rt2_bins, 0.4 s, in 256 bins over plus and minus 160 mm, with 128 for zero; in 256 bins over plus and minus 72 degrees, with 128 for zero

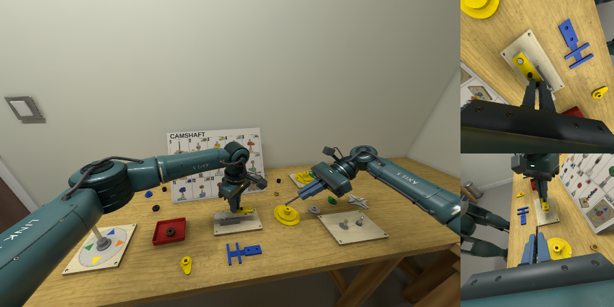R 500 -242 964, -12 81 -58, 99 14 -1, 4. L 509 -22 899, 0 0 -100, -77 63 0, 9. Base. Camera 121 -1 1311, 89 -1 -46, -1 -100 0

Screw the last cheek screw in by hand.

0 128 128 128 128 128 128 254 128 128 128 128 128 133 200 128 128 128
